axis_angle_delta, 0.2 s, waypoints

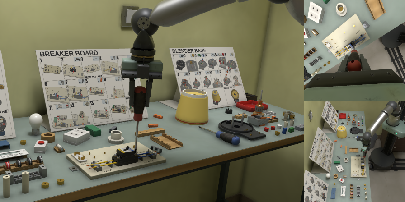R 689 58 197, -1 1 -100, -98 -19 1, 33. Camera 601 1122 500, 5 -96 -27, -99 -7 9

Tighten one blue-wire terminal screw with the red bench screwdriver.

position: -0.2 0.0 -0.4; rotation: -0.01 -0.02 -1.00 14.5; gripper: 0.0
